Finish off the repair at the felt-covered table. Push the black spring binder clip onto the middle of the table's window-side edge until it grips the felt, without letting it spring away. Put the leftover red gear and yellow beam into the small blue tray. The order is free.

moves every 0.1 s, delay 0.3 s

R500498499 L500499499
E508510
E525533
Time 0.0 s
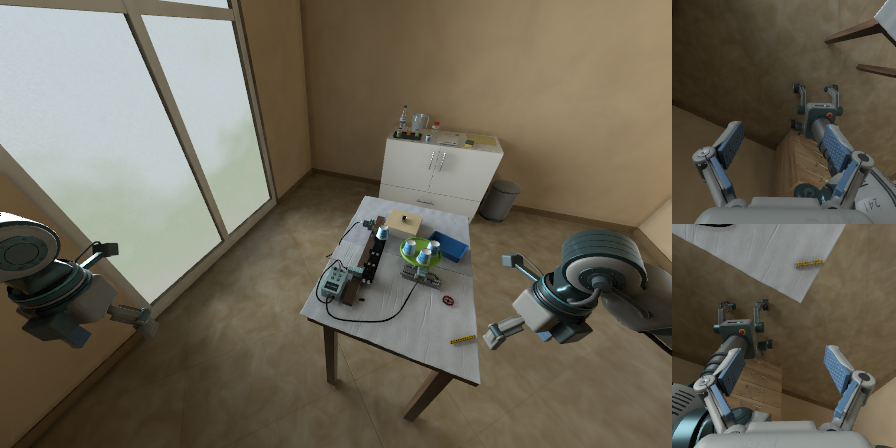C540 R584613300500600500599500514096e635595251 L406601295500600500599500514096e386560218 E492539

R499499499 E544559
E553571
E545560
hold
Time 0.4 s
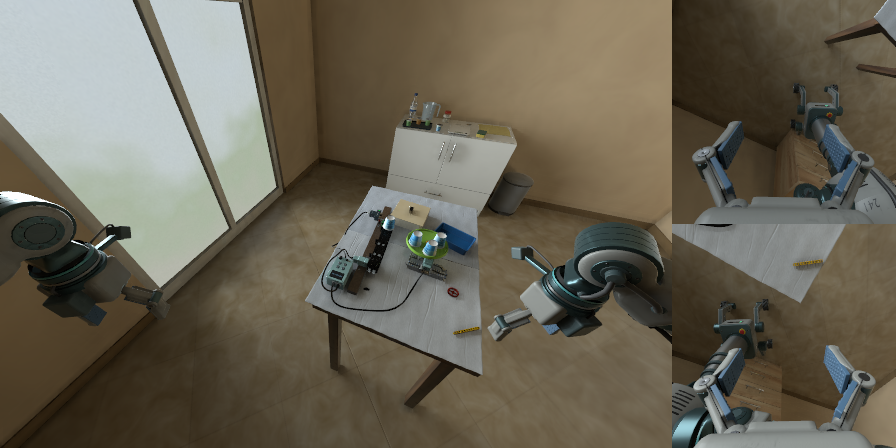C544 R588611296500600500600500509096e636594244 L410600301500600500600500509096e386558225 E495543

hold
hold
hold
hold
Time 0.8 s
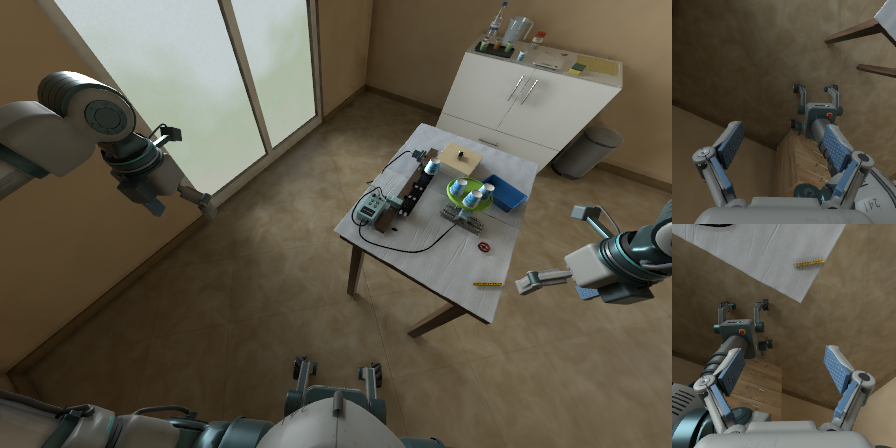C557 R598607282500600500600500491096e636589222 L424595318500600500600500491096e387554248 E505557

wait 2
B502497498
B508488491
B517475483
B524463475
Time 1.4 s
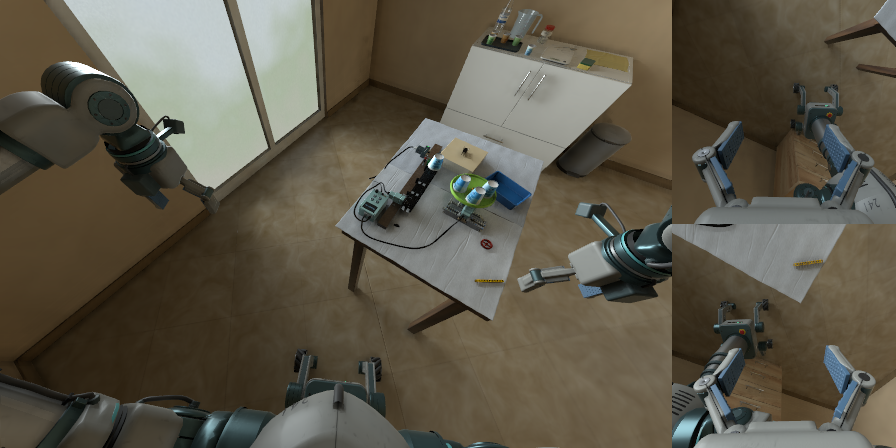C558 R598606281500600500600500490096e636589221 L425595319500600500600500490096e387554249 E506557

B529455470
B531452467
B530454468
L497498497 B526460472
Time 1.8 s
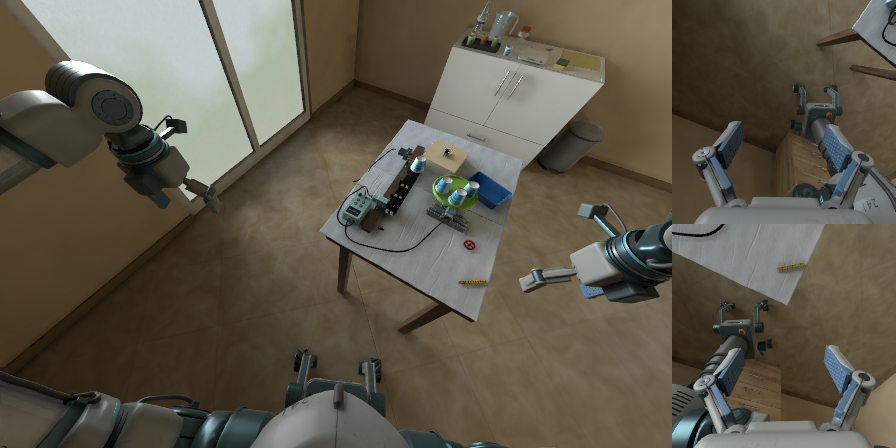C558 R601606281501600500600499490096e638590221 L428596319501600500600499490096e389553247 E506557

B520470478
B513483486
B505494495
B500495501
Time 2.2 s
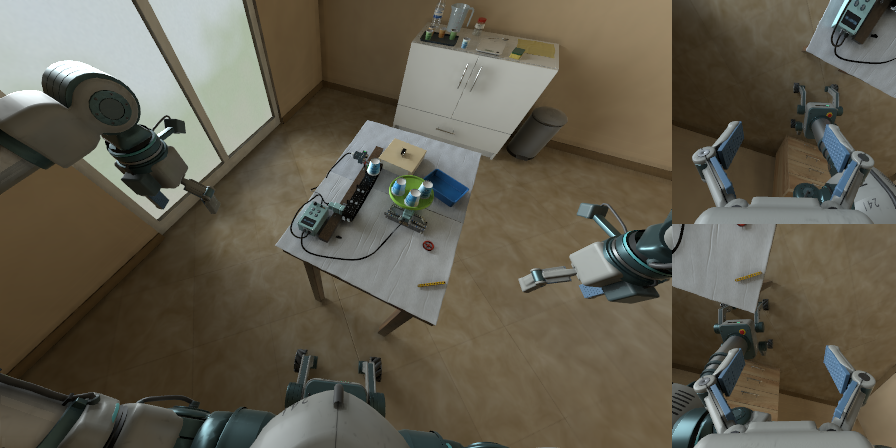C558 R597607281499600500600501490096e632590221 L424594319499600500600501490096e383553247 E506557

B499488505
B500479508
B500470510
B500462512
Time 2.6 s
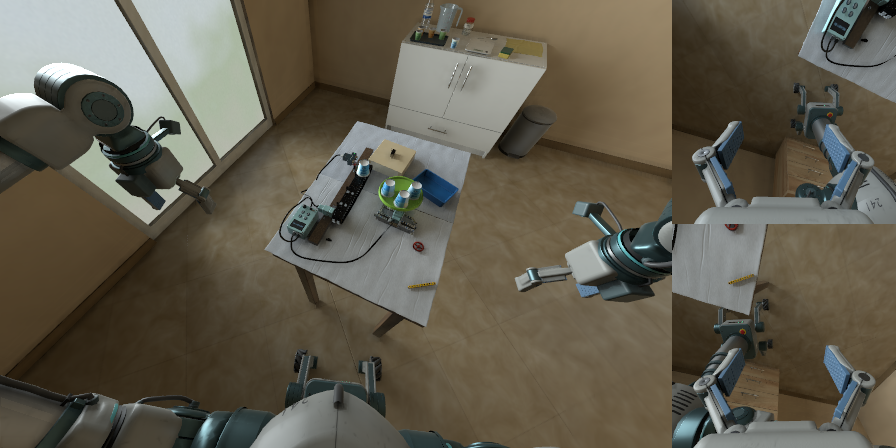C558 R597606281500600500600500490096e635588222 L423595319500600500600500490096e385554249 E506557

B501457515
B501453517
B501448519
B501444521
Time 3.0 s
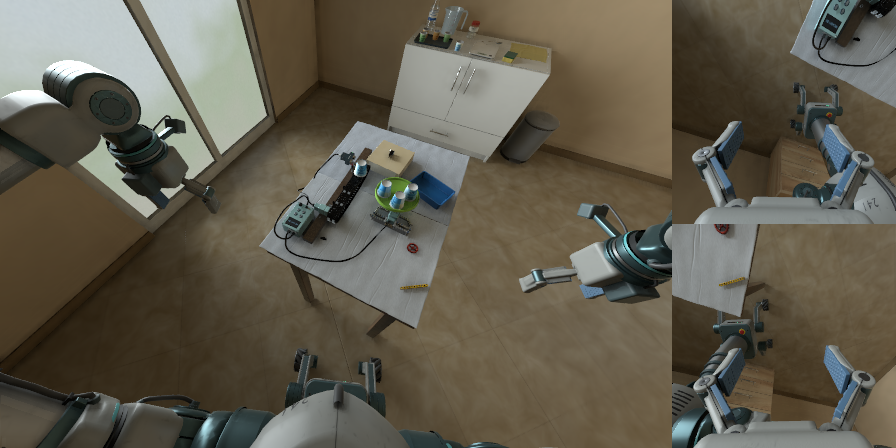C558 R600606281500600500600500490096e637590220 L427595319500600500600500490096e388553250 E506557

B502439522
B502435523
B501431524
B501429525
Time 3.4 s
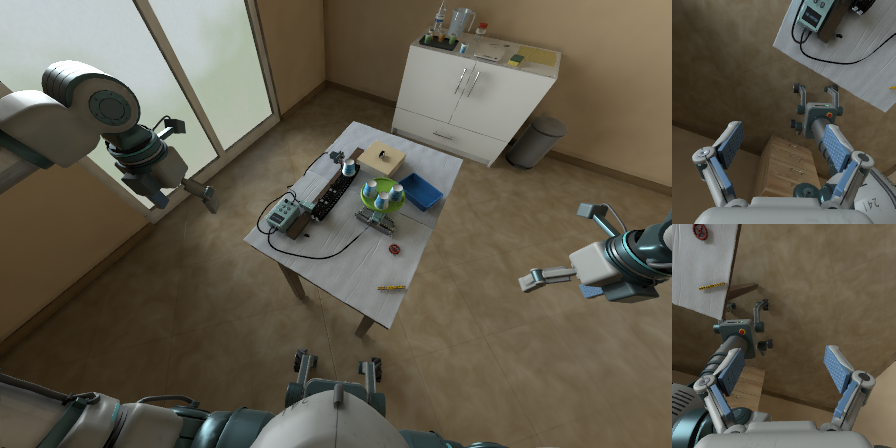C558 R599606281500600500600500490096e634590220 L426595319500600500600500490096e386553250 E506557

B502427526
B502427526
B502428525
B502430525
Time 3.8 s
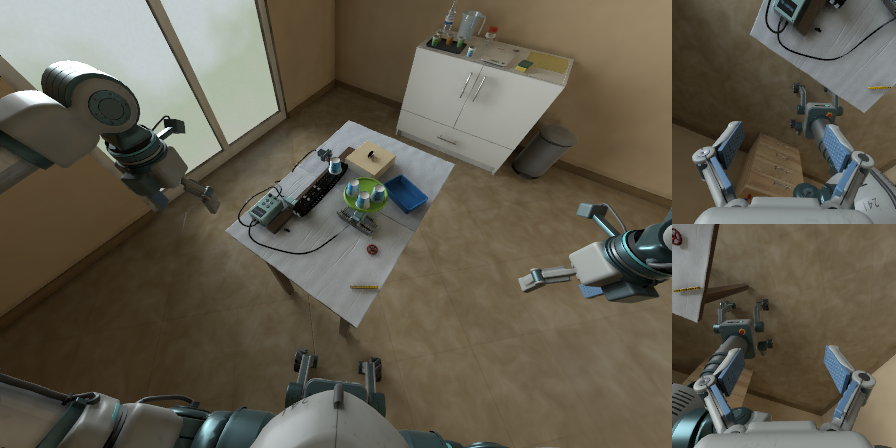C558 R599606281500600500600500490096e634589220 L426595319500600500600500490096e385553251 E506557

B502431525
B501435523
B501437522
B501441521
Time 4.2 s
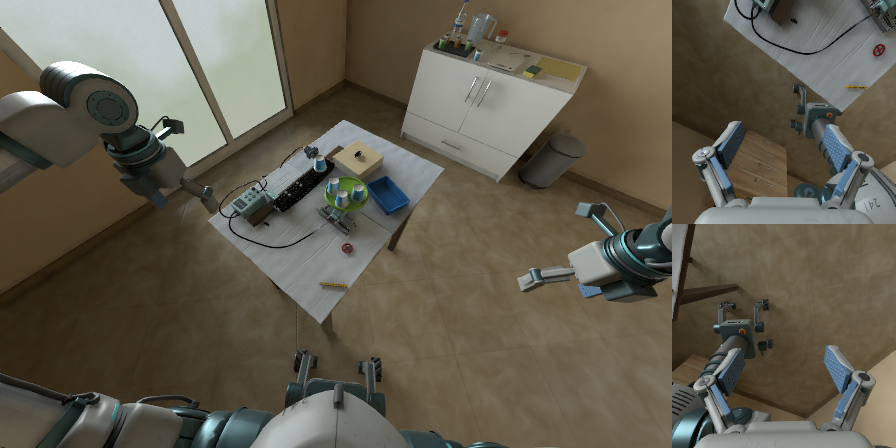C558 R598606281500600500600500490096e633589221 L425595319500600500600500490096e384554251 E506557

B502446519
R498498499 B501452517
B501459515
B500464513
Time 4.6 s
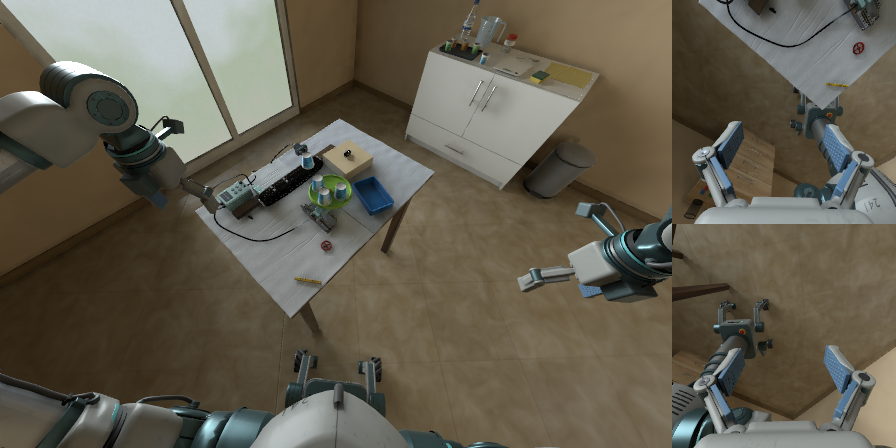C558 R598607281500600500600500490096e633589221 L425595319500600500600500490096e384554250 E506557

B500472510
B500479507
B501486505
B500493502
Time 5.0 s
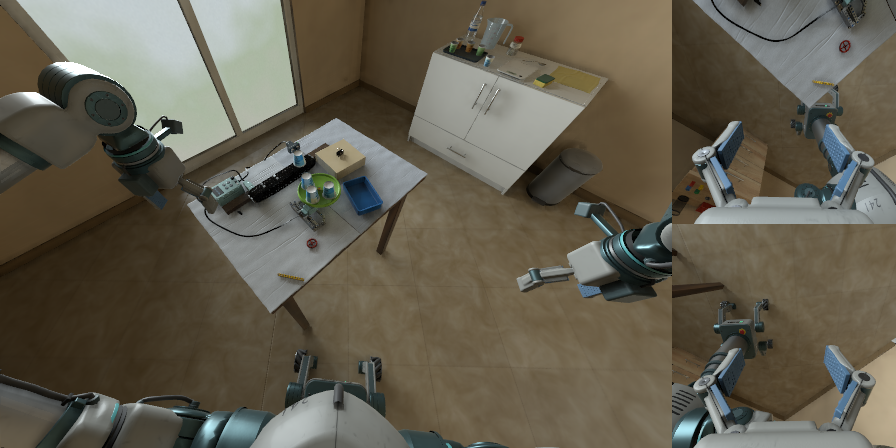C558 R597607281500600500600500490096e633589221 L424595319500600500600500490096e384554250 E506557

B501496502
B505494505
B510487510
B514481515
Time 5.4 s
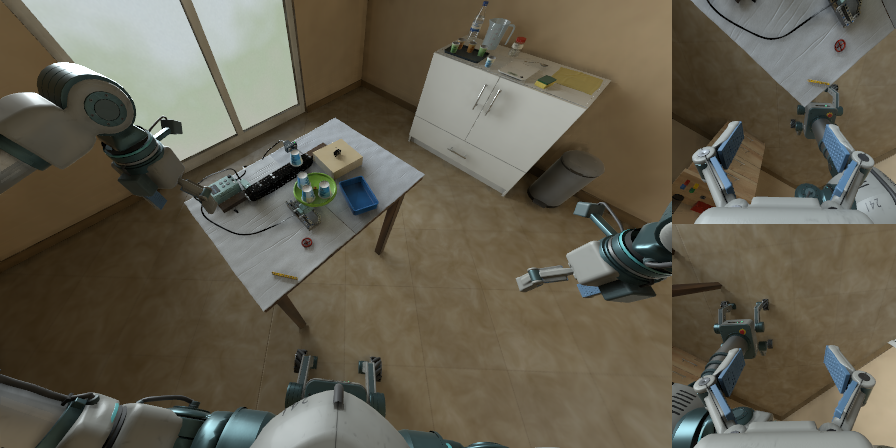C558 R597607281500600500600500490096e634588222 L423595319500600500600500490096e385554249 E506557

B518475519
B522469523
B526465528
B529461531
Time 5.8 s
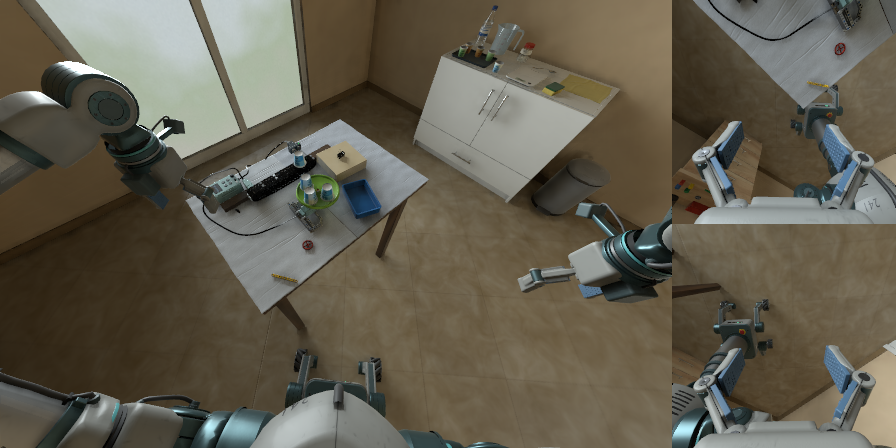C558 R599606281500600500600499490096e637589219 L425595319500600500600500490096e388554249 E506557

B532458534
B536454537
B539451540
B540448542
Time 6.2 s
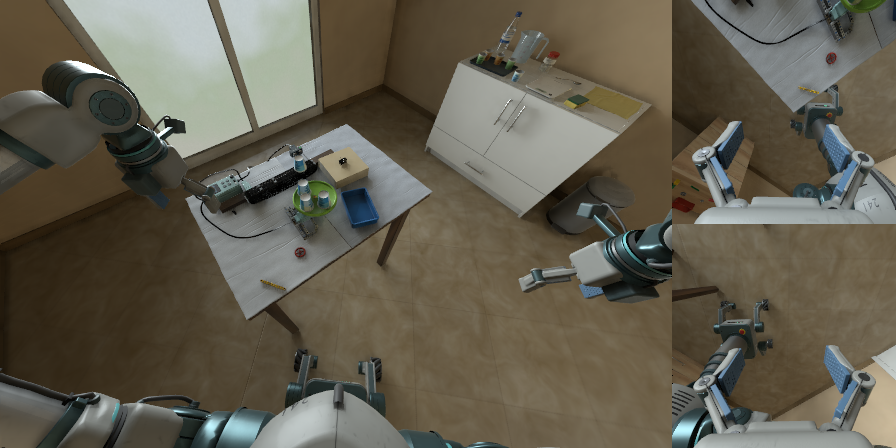C558 R599606281500600500600500490096e635590218 L426595319500600500600500490096e386553249 E506557

B542446543
B544443545
B543443546
B545442547
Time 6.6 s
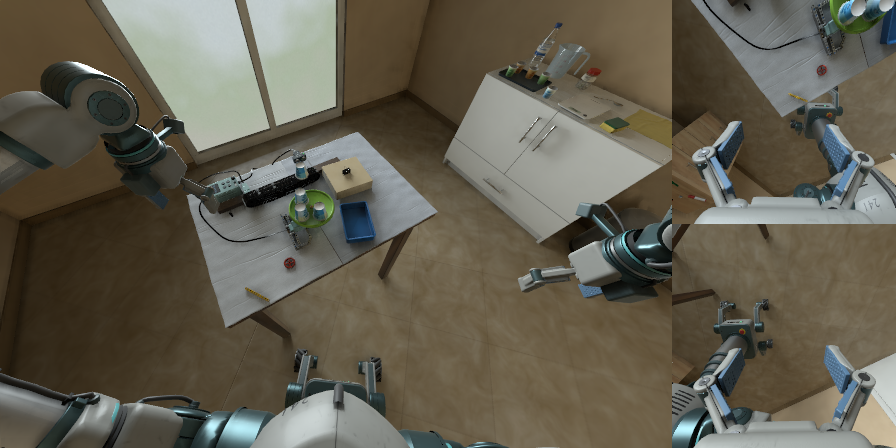C558 R598606281500600500600500490096e634589217 L425595319500600500600500490096e385554249 E506557

B545442546
B544443545
B542446543
B540448542
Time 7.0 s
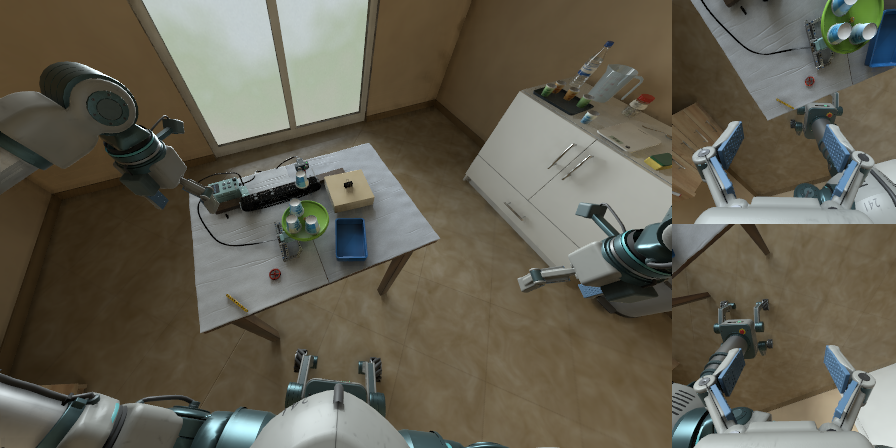C558 R598606281500600500600500490096e633589217 L425595319500600500600500490096e384554249 E506557

B538450540
B536452538
B533456535
B530460532
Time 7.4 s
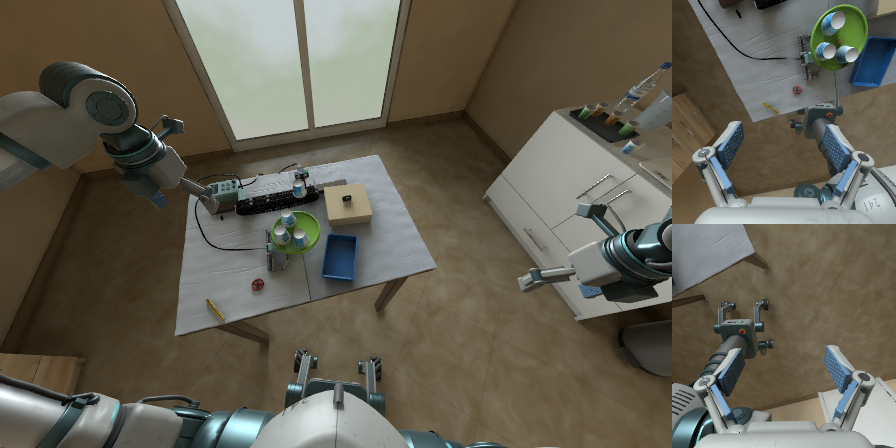C558 R598607281500600500600500490096e635589221 L424595319500600500600500490096e386554249 E506557

B527464528
B523469524
B519475520
B514481515
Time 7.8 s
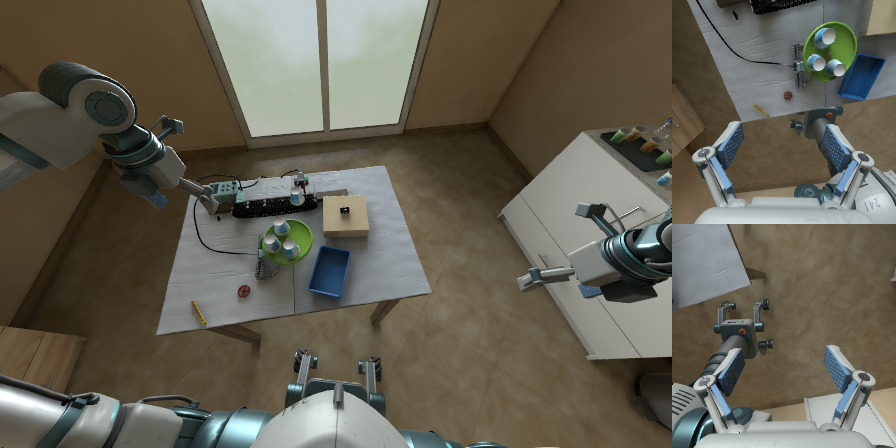C558 R597607281500600500600500490096e633589219 L424595319500600500600500490096e384554249 E506557

B510487511
B506492506
hold
hold
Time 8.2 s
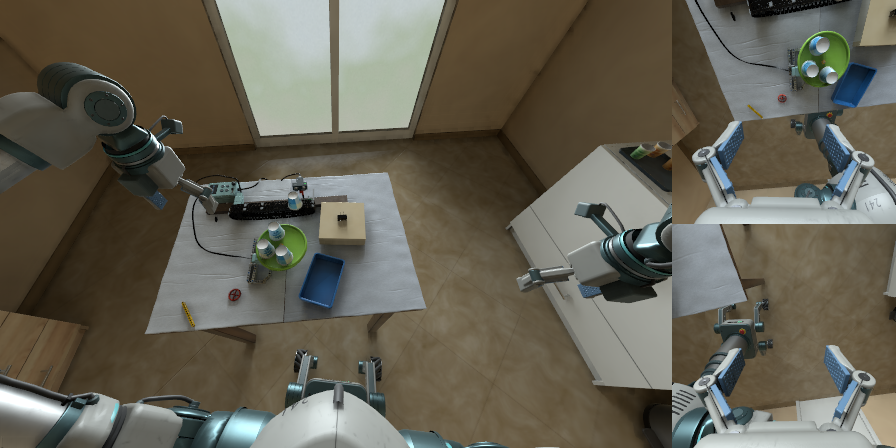C558 R597607281500600500600500490096e634589220 L424595319500600500600500490096e384554249 E506557

hold
hold
hold
hold
